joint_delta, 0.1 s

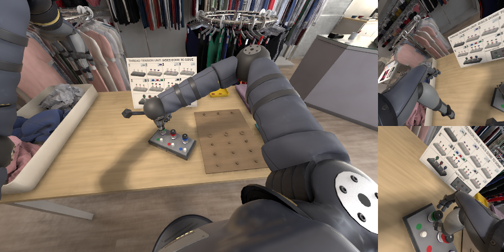R joints 104 28 -116 109 58 -78 110, 548 -115 90, 0 -1 -100, 93 -37 0, 34, tips 15 23 124, 24 72 126, 6 71 125, -10 40 66, -21 39 60. L joints 90 7 -41 79 39 -115 43, 609 47 378, 0 0 -100, -100 0 0, 96, tips 15 12 123, 21 -106 124, 4 -106 125, -13 -107 122, -28 -104 102. Torso joints 656. Base. Camera 120 -37 546, 59 -32 -74, -47 -88 0

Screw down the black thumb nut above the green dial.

R520578475537459678280499t499500500i500500500m500500500r500500500l500500500 L504499501496501499499500 T497 B500500500
